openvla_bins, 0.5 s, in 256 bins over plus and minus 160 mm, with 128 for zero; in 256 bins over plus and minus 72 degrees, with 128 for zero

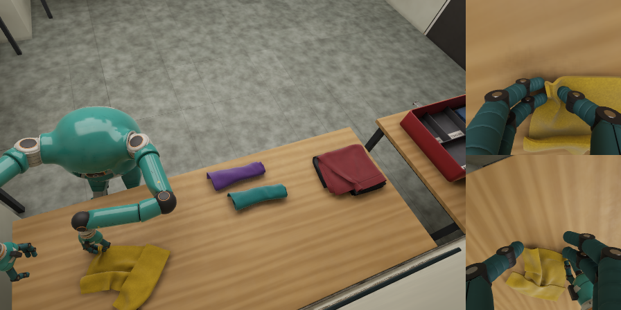R -725 387 1051, 6 54 84, -12 -83 54, 50, tips 0 -34 146, 12 33 147, -12 33 147. L -574 398 1256, -11 67 74, 99 7 8, 14, tips 0 27 145, 12 -7 147, -12 -2 147. Base. Camera 2130, 8 -55 -83

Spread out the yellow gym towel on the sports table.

128 128 128 128 128 128 101 128 128 128 128 128 128 128 128 128 128 128 127 128 128 128 0 128 109 121 128 141 121 128 142 120 128 128 128
